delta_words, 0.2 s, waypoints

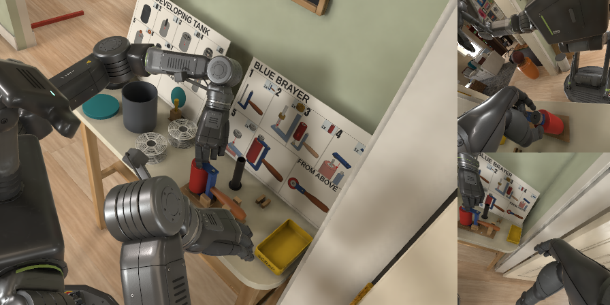R 47 579 326, 0 100 0, 90 0 44, 96, tips 15 -12 123, 21 106 124, 4 106 125, -13 107 122, -28 104 102. L 40 740 685, 0 100 1, 15 -1 99, 20, tips 15 -22 124, 15 -72 125, 6 -43 73, -10 -40 63, -21 -39 58. Base. Camera 887, 11 72 69, 99 -15 0

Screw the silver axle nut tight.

R left 1 away 1 tipaway 0t500500500i500500500m500500500r500500500 L left 1 up 1 away 1 ccw 31 open 1t500499500i501500500m500500501r500500502l500500502 B500501500
